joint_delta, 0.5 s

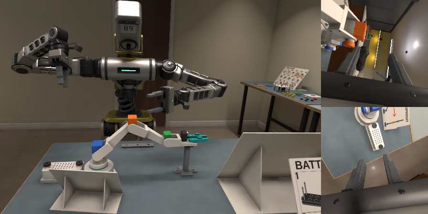R joints 101 77 -62 132 -79 96 -30, 355 -265 342, 43 13 -89, 90 -9 42, 35. L joints 43 68 -60 132 -15 -7 -8, 431 88 276, 60 -80 -1, -2 -3 100, 55. Torso joints 475. Base. Camera 1268 3 513, -95 14 -28, 14 99 4

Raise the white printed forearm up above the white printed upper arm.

R500500500500500499500500 L257254553543333032583500 B500500500
